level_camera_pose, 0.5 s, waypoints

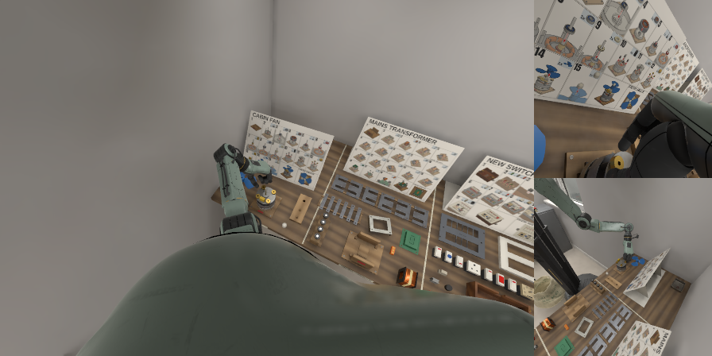R -26 881 537, 12 97 -23, 92 -2 40, 15, tips 20 33 149, 20 81 150, 8 52 89, -14 49 80. Base. Head -17 57. Camera 1001, 0 84 54, 100 0 0
R494720384512597477592498540015t500500500i500500500m500500500r500500500 B500500500 E500500

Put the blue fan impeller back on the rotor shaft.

R479723396509599491551503586021t500496500i500503500r500501499
